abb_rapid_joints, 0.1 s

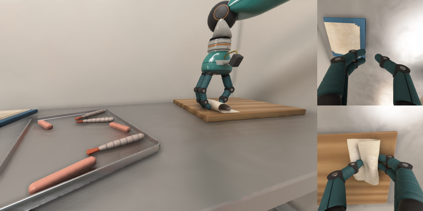R joints 139 85 -118 108 108 -71 -42, 490 -304 887, 0 1 -100, 9 100 1, 32, tips 0 -25 145, 12 24 147, -12 24 146. L joints 109 96 -72 118 94 -80 48, 495 323 938, 24 0 -97, -97 1 -24, 21, tips 0 20 145, 12 -18 147, -12 -18 147. Torso joints 382. Base. Head -18 12. Camera 184 -28 960, 93 -30 -21, -31 -95 0
T_ROB_R: MoveAbsJ [139.4,85.0,-118.2,108.1,108.5,-70.7,-42.1], vmax, fine, tool0;
T_ROB_R: g_MoveTo 32.3;
T_ROB_R: Set_thumb [0.0,-25.3,145.4];
T_ROB_R: Set_index [11.5,24.0,146.7];
T_ROB_R: Set_middle [-11.5,24.2,146.1];
T_ROB_L: MoveAbsJ [108.6,96.4,-71.7,117.8,94.5,-80.2,47.7], vmax, fine, tool0;
T_ROB_L: g_MoveTo 20.9;
T_ROB_L: Set_thumb [0.0,19.6,145.3];
T_ROB_L: Set_index [11.5,-18.4,146.5];
T_ROB_L: Set_middle [-11.5,-18.4,146.7];
Set_torso [382.3];
Set_base [0.0,0.0,0.0];
Set_head [-17.9,12.0];

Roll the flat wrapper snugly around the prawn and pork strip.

T_ROB_R: MoveAbsJ [139.3,84.9,-118.2,108.0,108.6,-70.7,-42.2], vmax, fine, tool0;
T_ROB_R: g_MoveTo 43.4;
T_ROB_R: Set_thumb [0.0,-36.2,146.4];
T_ROB_R: Set_index [11.5,29.0,145.7];
T_ROB_R: Set_middle [-11.5,29.2,146.1];
T_ROB_L: MoveAbsJ [108.7,96.3,-71.6,117.7,94.5,-80.3,47.8], vmax, fine, tool0;
T_ROB_L: Set_thumb [0.0,19.8,145.3];
T_ROB_L: Set_index [11.5,-18.0,146.1];
T_ROB_L: Set_middle [-11.5,-18.4,147.0];
Set_base [0.1,-0.1,0.0];
